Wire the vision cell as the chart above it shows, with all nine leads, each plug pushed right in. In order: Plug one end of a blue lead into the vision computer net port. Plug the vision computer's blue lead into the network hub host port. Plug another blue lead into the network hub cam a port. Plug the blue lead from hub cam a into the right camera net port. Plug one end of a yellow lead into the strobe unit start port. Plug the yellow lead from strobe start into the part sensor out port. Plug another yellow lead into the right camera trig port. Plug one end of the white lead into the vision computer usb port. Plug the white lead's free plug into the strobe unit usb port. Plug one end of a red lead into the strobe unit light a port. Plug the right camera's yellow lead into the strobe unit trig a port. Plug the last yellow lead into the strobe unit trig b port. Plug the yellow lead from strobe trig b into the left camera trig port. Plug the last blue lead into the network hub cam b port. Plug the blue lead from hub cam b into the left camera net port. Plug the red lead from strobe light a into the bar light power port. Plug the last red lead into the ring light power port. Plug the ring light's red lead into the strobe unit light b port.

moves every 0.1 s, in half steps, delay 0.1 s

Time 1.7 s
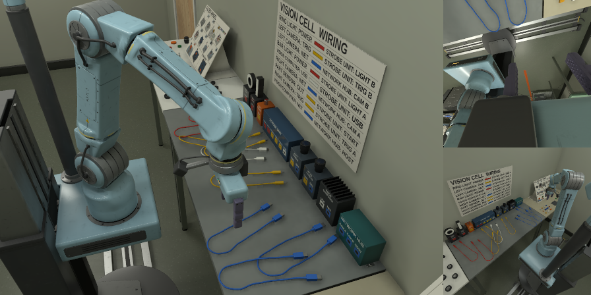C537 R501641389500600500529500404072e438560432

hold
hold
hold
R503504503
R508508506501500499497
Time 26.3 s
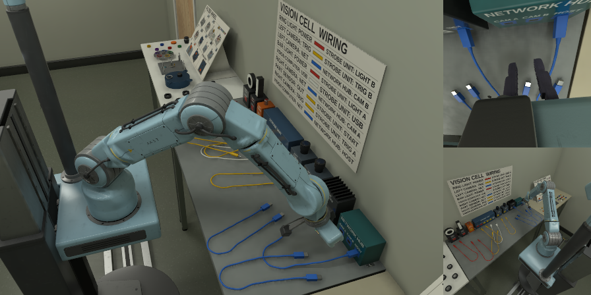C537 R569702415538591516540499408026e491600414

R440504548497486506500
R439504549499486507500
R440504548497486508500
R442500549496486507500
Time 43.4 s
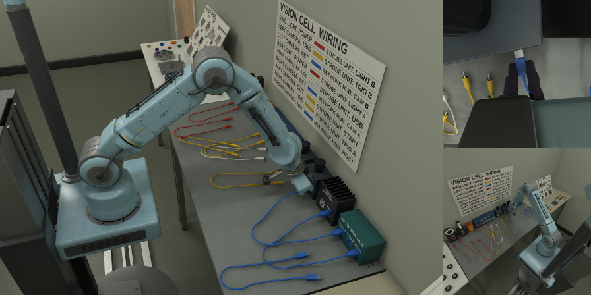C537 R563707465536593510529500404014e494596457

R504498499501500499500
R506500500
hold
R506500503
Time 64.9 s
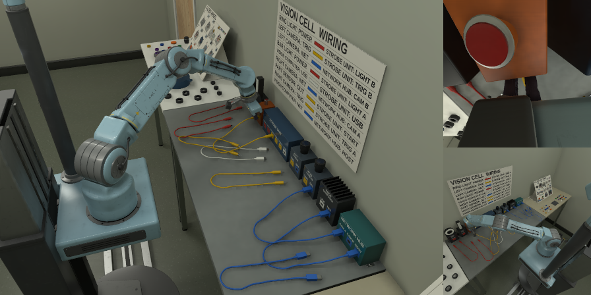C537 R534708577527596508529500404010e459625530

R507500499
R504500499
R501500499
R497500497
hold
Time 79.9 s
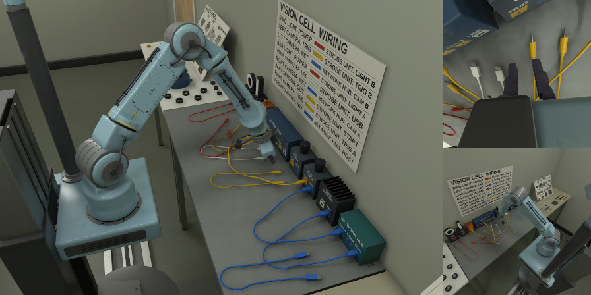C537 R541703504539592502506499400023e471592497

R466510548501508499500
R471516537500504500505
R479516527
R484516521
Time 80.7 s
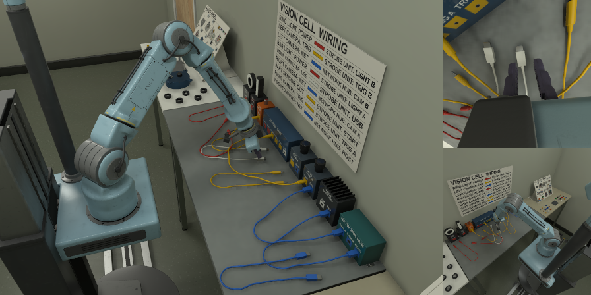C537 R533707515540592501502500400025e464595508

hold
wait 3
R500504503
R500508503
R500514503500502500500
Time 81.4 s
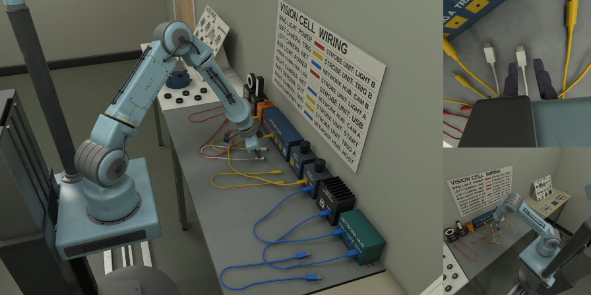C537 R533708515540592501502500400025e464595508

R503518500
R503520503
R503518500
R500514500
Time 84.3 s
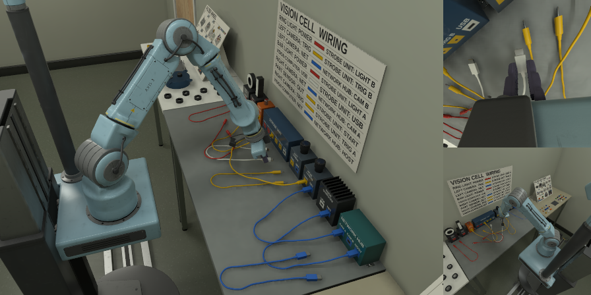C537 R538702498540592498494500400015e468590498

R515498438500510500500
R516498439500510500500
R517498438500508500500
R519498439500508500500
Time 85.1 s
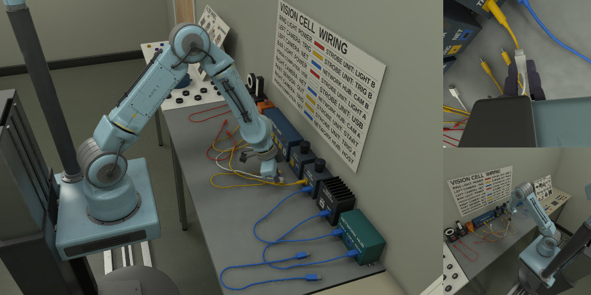C537 R545702472539592492480500402015e478588482

R527502442500492500500
R527504445500482500500
R527506451500476500500
R529504455500472500500
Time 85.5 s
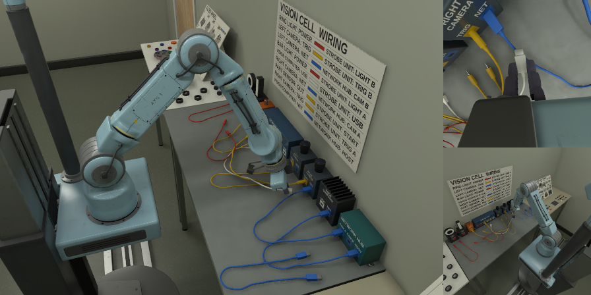C537 R551702459539592495489500401015e484588468

R529504458500472500500
R527504462500472500500
R527506468501472499500
R526506475501474499500
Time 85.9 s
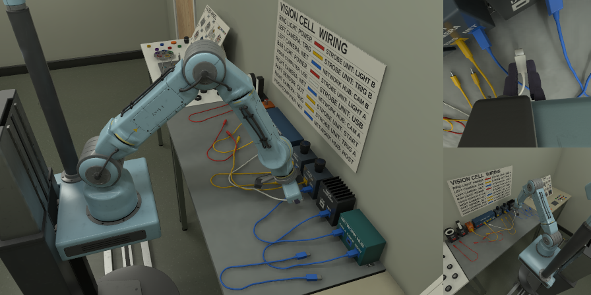C537 R557703450539592503510499400015e489590450

R526508480500478500500
R530510490500482500500e516522473
R531512497501486499500
R531510500500490497500
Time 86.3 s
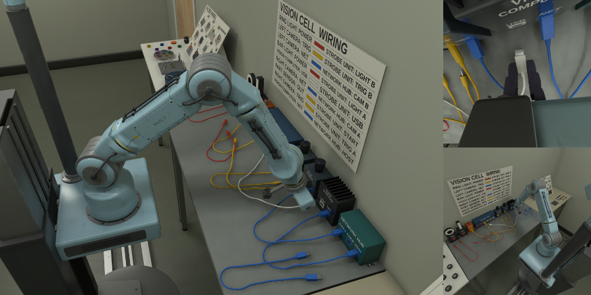C537 R563706447539592510526500403015e493594440

R523506503
R516502504500498500500
R510500504
hold
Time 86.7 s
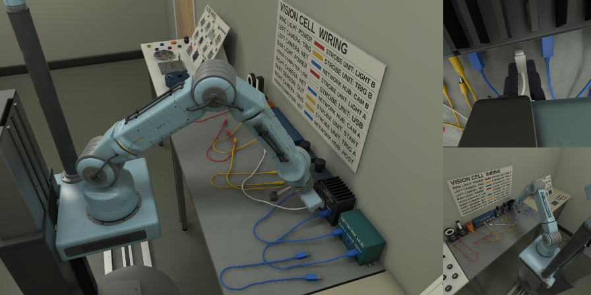C537 R568707447539591512529500404015e496598439

R501502501
hold
hold
R501500499
R504502499
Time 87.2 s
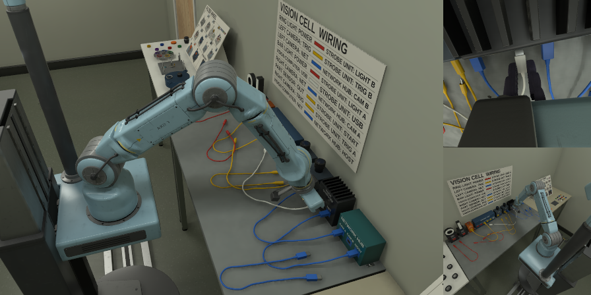C537 R568707448539591512529500404015e496598439

R504502499
R503500500
R503500500
hold
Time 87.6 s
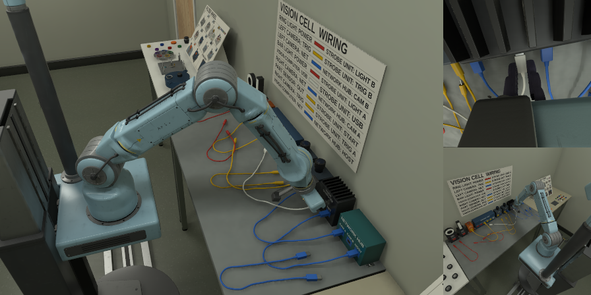C537 R569707447539591512529500404015e496598439

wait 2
R501498501
hold
R504498501
R504500501
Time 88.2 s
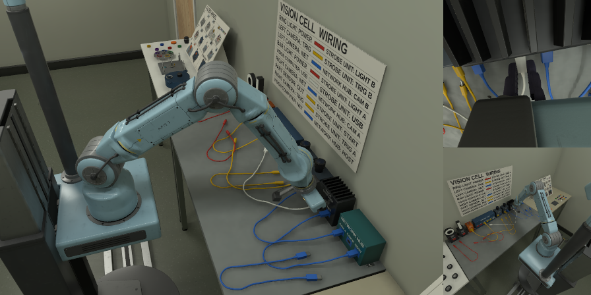C537 R570707448539591512529500404015e496599439

R507500501
R508500503
R508500503
R510500504
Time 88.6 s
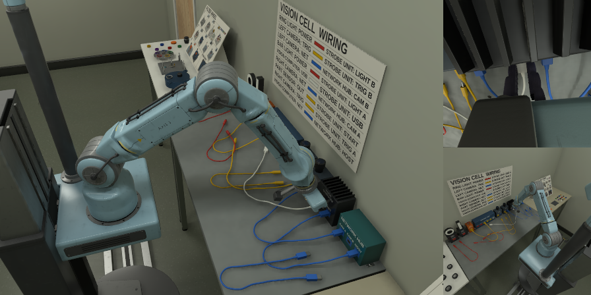C537 R571707448538592511529500404015e497599440

R513500504
R513500504
R514500506
R513500504
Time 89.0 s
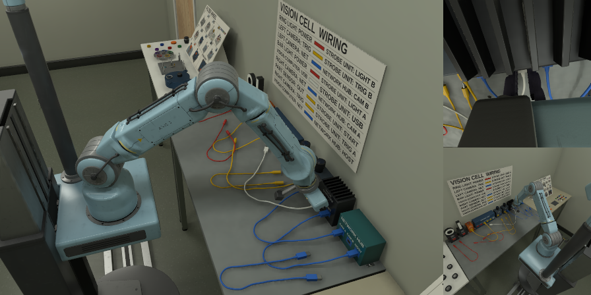C537 R572707448538592511529500404015e497600440

R511498503
R511498503
hold
hold
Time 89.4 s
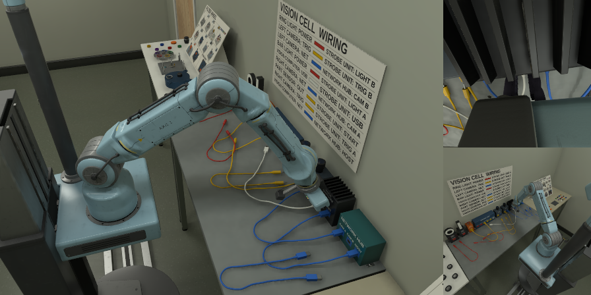C537 R572707448537592511529500404015e498600441

R508500503
R506500503
R503500500
R500500500
hold
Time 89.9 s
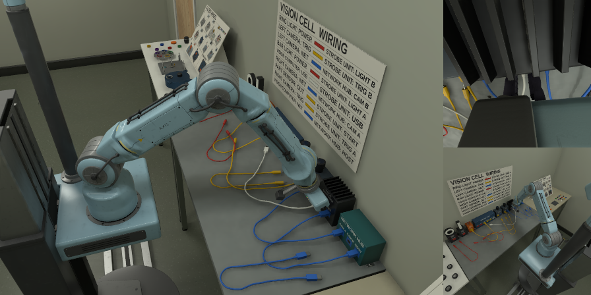C537 R572707448538592511529500404015e497600440

hold
R500498500500500500515
R501498501500500500506
hold
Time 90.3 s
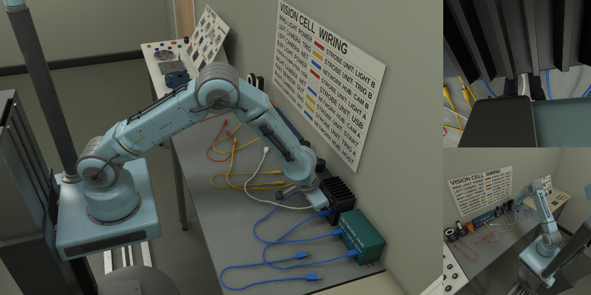C537 R572707448539592512529500404017e497600440

hold
R499502501
hold
hold
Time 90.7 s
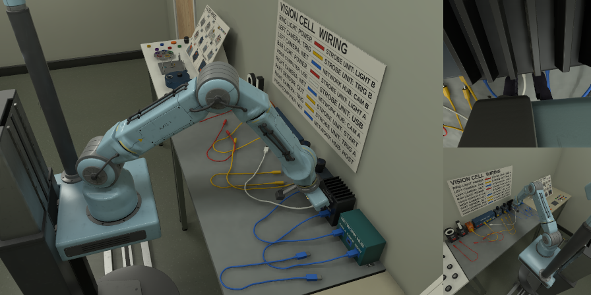C537 R572707449539591511529500404021e497600440

hold
R500496500
R497490500
R493482499
R489476500
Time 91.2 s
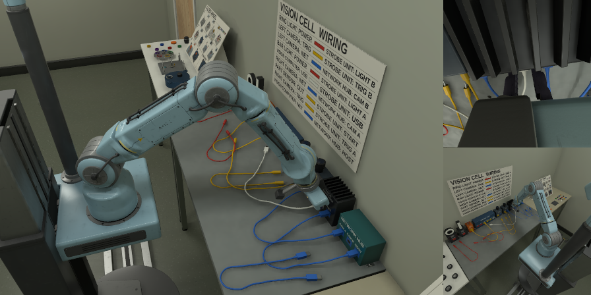C537 R571705449539591511529500404021e496598441

R483474508
R476474521
R469478539
R464486552
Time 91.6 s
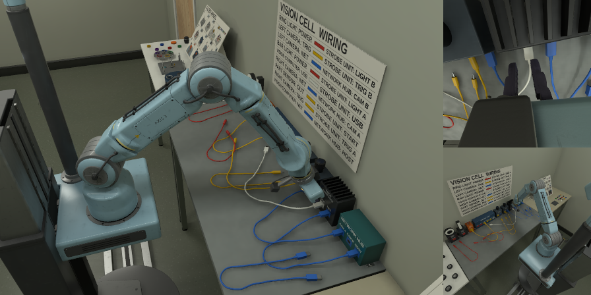C537 R566699453539591512529500404021e491592444

R463494559500496500500
R463496562500492500504
R471500562501484499500
R474504568503474497500
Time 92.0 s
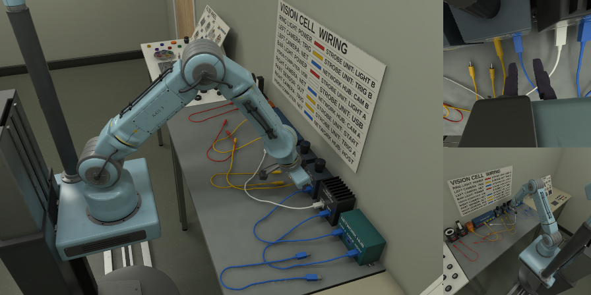C537 R559698465538591513533500406025e489589450

R474506571503470497500
R474506573503472497500
R474506579503472497500
R475506580503472497500
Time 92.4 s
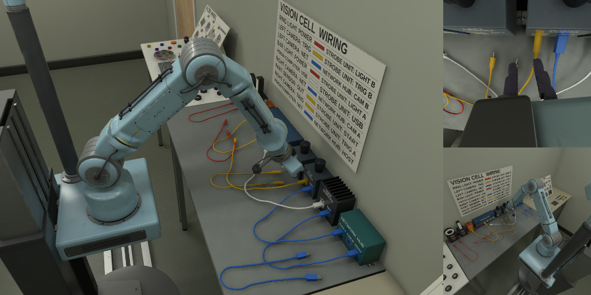C537 R554700481537590523552501415025e488589450

R475506580503472497500
R473506578503472497500
R473504578504470496500
R473504578504470496500
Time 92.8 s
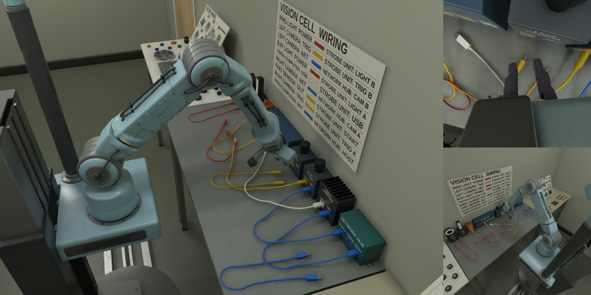C537 R548701498533589532569501428025e490591454

R474504573503472497500
R471506571503474497504
R477506556503476497500
R484506547503478497500
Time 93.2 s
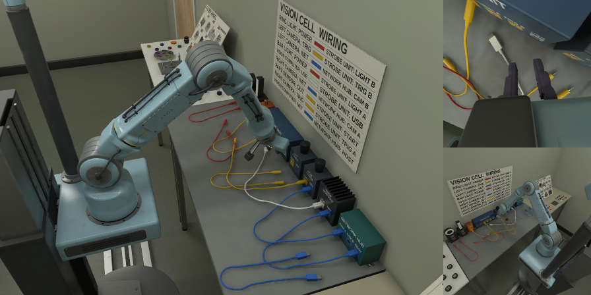C537 R543702514527587541583500444027e492593457

R487510538501488499497
R486516540
R487516535
R490514527
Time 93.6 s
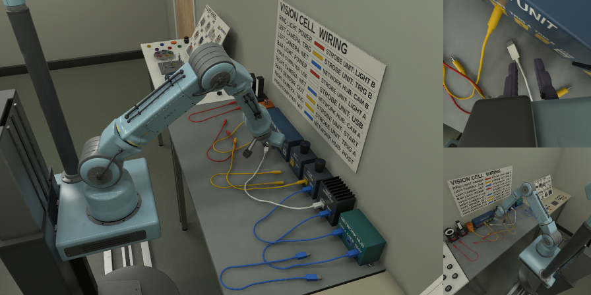C537 R540704523525587543587499451026e493596461

R493510516
R496508510
hold
hold
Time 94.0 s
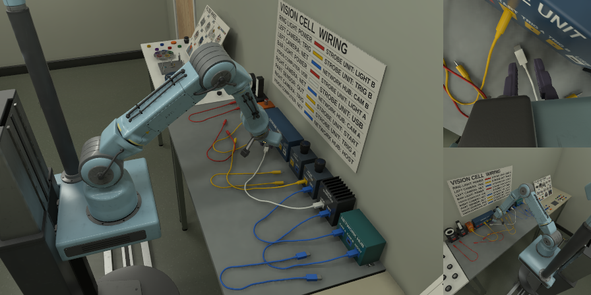C537 R538707526525587543587500451026e494598465

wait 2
R499502501
R500504503
R500510506
R501514507
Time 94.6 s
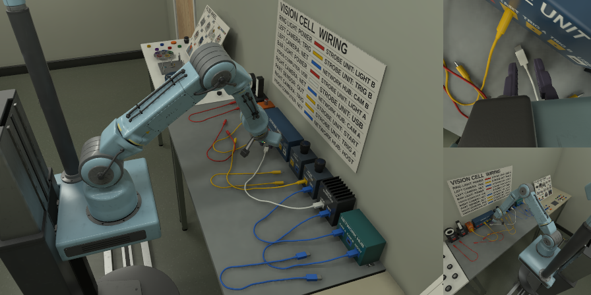C537 R538707527525587543587500451026e494598466

R500518508501500501500
R499520507
R500520503
R501516501
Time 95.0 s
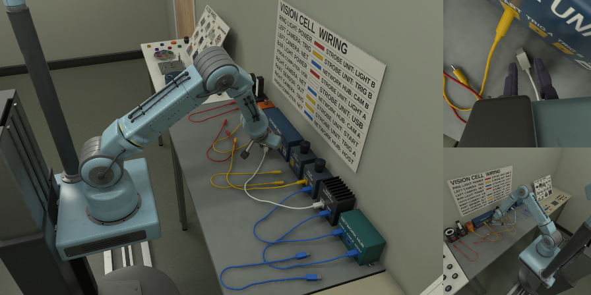C537 R538711528524587544587501451026e496602467

R500512500
R500508500
hold
hold
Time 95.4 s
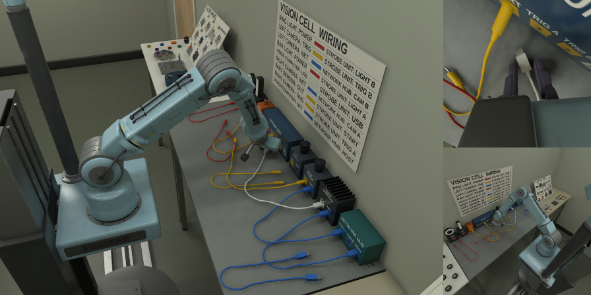C537 R538714528524587544587501451026e497604467

R500498500500500500474
hold
hold
hold
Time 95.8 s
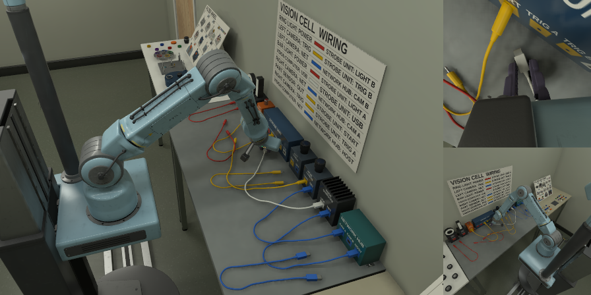C537 R539713528524587544587501451015e497603467

hold
hold
hold
hold
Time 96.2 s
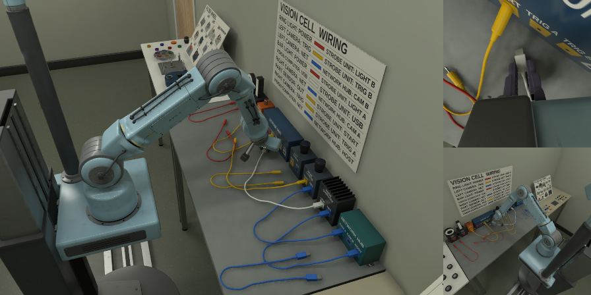C537 R539713528524587544587500451015e497603467

R499498499
R499496499500504500500
R499490496500508500500
R499484493499512499500
R503480489499518499500
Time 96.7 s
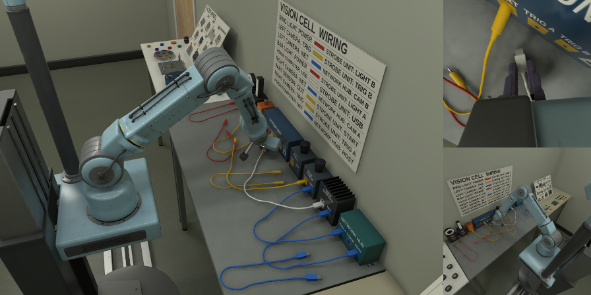C537 R538711527527587542584500446015e495601469

R506480486500522500500
R507486484500524500500
R509490486500524500500
R510496487500526500500
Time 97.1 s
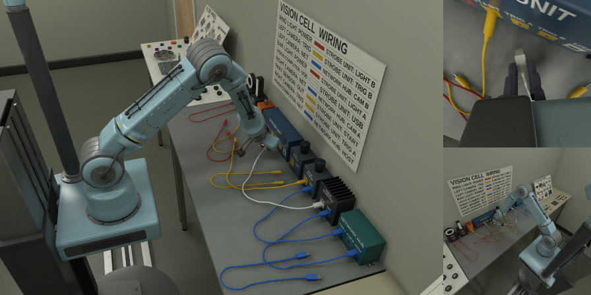C537 R539708524533587538575500434015e491597471

R514496486500528500500
R514498483500528500500
R513498482499526499500
R513498482499526499500
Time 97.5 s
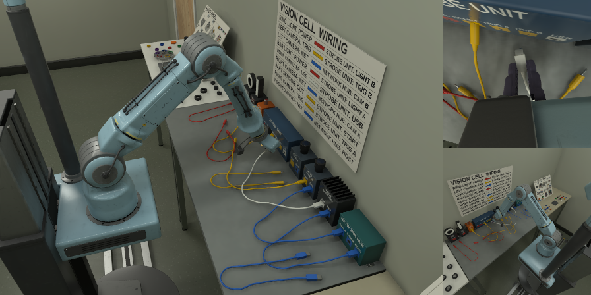C537 R542708521540586530560500420015e487595477

R513498482500526500500
R514498480500528500500
R514498480500526500500
R511498486500524500500
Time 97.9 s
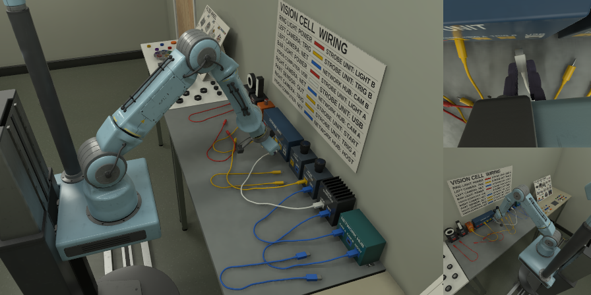C537 R545707516546586521541500409015e483594484

R510498487500522500500
R509498492499516499500
R510500493499510499500
R511500497
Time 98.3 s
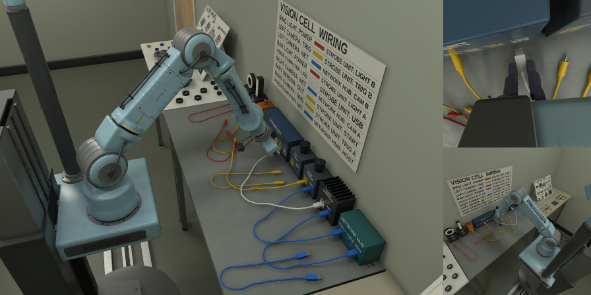C537 R548707514549586514529500404015e480595490

R508500500
hold
R500500500
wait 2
R503500500501500501500
